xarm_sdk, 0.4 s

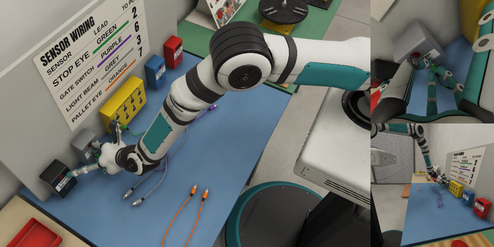R 711 329 62, 79 0 -61, -61 0 -79, 17, tips 0 -16 147, 113 -39 128, 11 13 147, -11 12 147, -109 -35 133. Base. Camera 206 618 958, 30 -49 -82, -86 -51 -1
arm.set_servo_cartesian([710.9, 329.1, 61.9, -127.6, 0.1, -89.9])
arm.set_gripper_position(92)
arm.move_thumb(0.0, -16.4, 147.0)
arm.move_index(113.1, -39.4, 127.8)
arm.move_middle(11.1, 12.7, 146.7)
arm.move_ring(-10.7, 12.4, 146.8)
arm.move_little(-109.2, -35.5, 132.6)
base.move(0.0, 0.0, 0.0)

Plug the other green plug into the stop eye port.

arm.set_servo_cartesian([712.5, 329.1, 62.6, -122.3, -0.1, -89.9])
arm.set_gripper_position(163)
arm.move_thumb(0.0, -24.1, 150.3)
arm.move_index(112.7, -37.0, 129.2)
arm.move_middle(-25.9, 1.0, 120.8)
arm.move_ring(25.8, 1.0, 121.3)
arm.move_little(-113.0, -36.4, 128.8)
base.move(-0.1, 0.0, 0.0)
